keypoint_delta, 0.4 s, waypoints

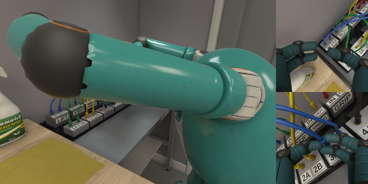R -180 321 756, -62 57 54, 78 43 46, 0, tips 0 -8 129, 12 12 131, -12 2 129. L -345 144 587, -34 70 63, 94 27 21, 17, tips 0 18 130, 12 -17 131, -12 -16 131. Base. Camera 1262, 1 33 94, 100 -3 0

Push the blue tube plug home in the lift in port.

R499502501499499500499499500t500508495i500481485m500507505 L514481489496500498504503500t500500501i500500500m500499500 B500500500
